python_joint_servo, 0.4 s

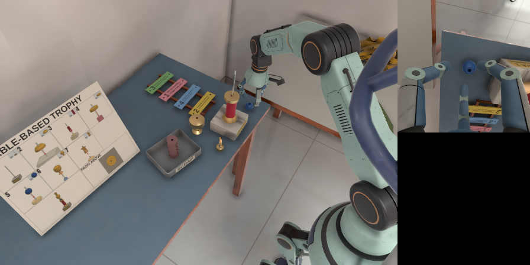R joints 33 42 80 7 50 -109, 471 -318 59, 0 1 -100, 32 95 0, 53, tips 0 -35 147, 30 17 146, -29 17 147. Torso joints 230. Base. Camera 131 526 976, 36 -49 -79, -81 -59 0
arm.servo_j([0.572, 0.728, 1.402, 0.124, 0.877, -1.895])
arm.gripper.move(0.053)
arm.move_thumb(0.000, -0.035, 0.147)
arm.move_index(0.030, 0.017, 0.146)
arm.move_middle(-0.029, 0.017, 0.147)
torso.move(0.230)
base.move(0.000, 0.000, 0.000)

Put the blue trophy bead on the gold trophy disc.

arm.servo_j([0.570, 0.738, 1.410, 0.125, 0.856, -1.893])
arm.gripper.move(0.047)
arm.move_thumb(0.000, -0.030, 0.146)
arm.move_index(0.024, 0.014, 0.145)
arm.move_middle(-0.026, 0.015, 0.145)
